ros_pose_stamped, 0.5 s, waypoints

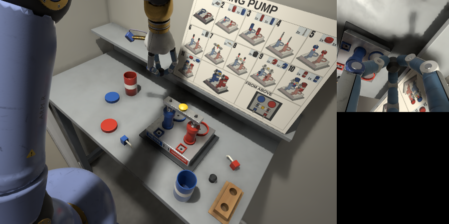R 572 65 205, 12 -1 -99, 99 -10 12, 17, tips 0 -15 147, 14 8 147, -15 9 146. Base. Camera 105 -231 589, 61 32 -73, 54 -84 8
pose: {position: {x: 0.5717, y: 0.0649, z: 0.2050}, orientation: {x: 0.741, y: 0.669, z: 0.042, w: 0.043}}
gripper: {position: 0.0165}
thumb: {thumb_x: 0.0000, thumb_y: -0.0149, thumb_z: 0.1465}
index: {index_x: 0.0139, index_y: 0.0078, index_z: 0.1465}
middle: {middle_x: -0.0155, middle_y: 0.0091, middle_z: 0.1459}
base: {forward: 0.0000, left: 0.0000, turn_left: 0.000}

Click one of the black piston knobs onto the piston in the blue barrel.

pose: {position: {x: 0.5260, y: 0.0094, z: 0.2270}, orientation: {x: 0.741, y: 0.670, z: 0.036, w: 0.029}}
gripper: {position: 0.0018}
thumb: {thumb_x: 0.0000, thumb_y: -0.0019, thumb_z: 0.1402}
index: {index_x: -0.0032, index_y: -0.0014, index_z: 0.1365}
middle: {middle_x: 0.0006, middle_y: -0.0003, middle_z: 0.1369}
